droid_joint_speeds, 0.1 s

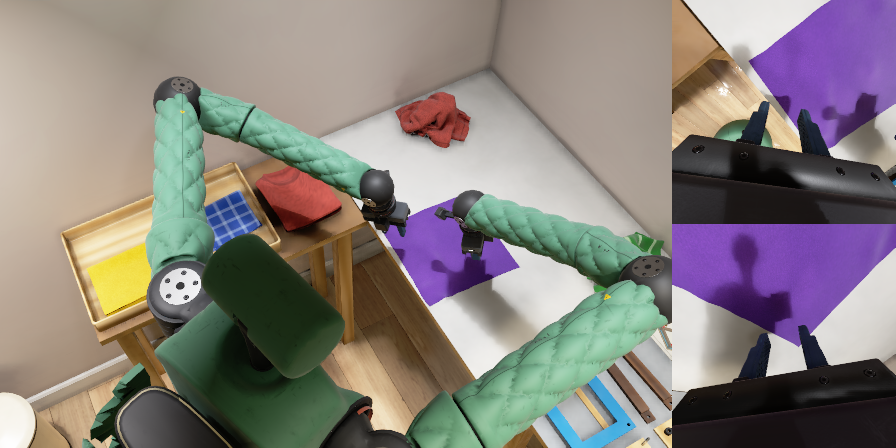R joints 105 20 -124 106 81 -61 -28, 747 4 103, 23 -6 -97, 88 45 18, 39. L joints 92 55 -111 124 -112 63 -83, 660 205 90, 22 -12 -97, 35 -92 19, 39. Torso joints 700. Base. Camera -187 -426 1620, 41 40 -82, 67 -74 -4

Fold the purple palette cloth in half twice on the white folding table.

[-0.12, -0.05, 0.09, -0.35, 0.32, 0.02, -0.93, 0.65, 0.03, -0.14, -0.03, -0.09, 0.28, 0.05, -0.69, 0.65, -0.001, 0.000, 0.000, 0.00]
